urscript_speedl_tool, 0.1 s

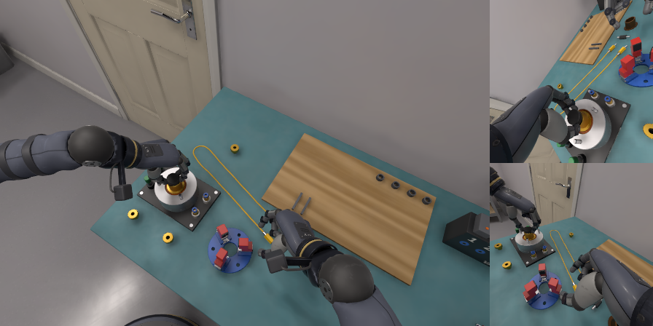R 52 581 165, -47 88 2, 3 0 100, 27, tips 15 18 124, 15 76 125, 6 44 74, -10 40 66, -22 39 59. L -165 607 320, 1 100 1, -88 1 -48, 22, tips 13 -28 124, 25 -65 125, 7 -64 124, -10 -43 56, -22 -42 51. Camera 703, 2 86 52, 100 -2 0

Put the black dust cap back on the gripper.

speedl(in_tool([0.000, 0.000, 0.000, 0.00, 0.00, 0.00]), a=5) # right
rq_move(183) # right
set_thumb([0.000, 0.000, 0.000]) # right
set_index([0.000, 0.000, 0.000]) # right
set_middle([0.000, 0.000, 0.000]) # right
set_ring([0.000, 0.000, 0.000]) # right
set_little([0.000, 0.000, 0.000]) # right
speedl(in_tool([0.000, 0.002, 0.033, 0.00, 0.00, 0.00]), a=5) # left
rq_move(238) # left
set_thumb([0.000, 0.000, 0.000]) # left
set_index([0.000, 0.000, 0.000]) # left
set_middle([0.000, 0.000, 0.000]) # left
set_ring([0.000, 0.000, 0.000]) # left
set_little([0.000, 0.000, 0.000]) # left
